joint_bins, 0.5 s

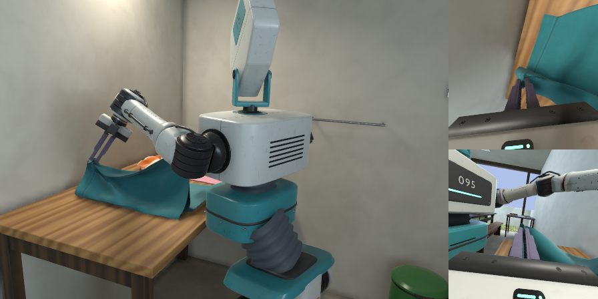R joints 62 49 -76 105 -12 57 -97, 342 12 987, -36 93 9, 93 36 0, 5. L joints 109 1 -120 44 -88 89 0, 669 188 940, 27 47 -84, -54 -65 -54, 11. Torso joints 261. Base. Camera -545 769 1290, 66 -71 -23, -73 -69 4

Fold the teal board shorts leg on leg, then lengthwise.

125 138 125 107 124 157 119 0 120 121 131 125 127 117 196 12 128 128 128 128
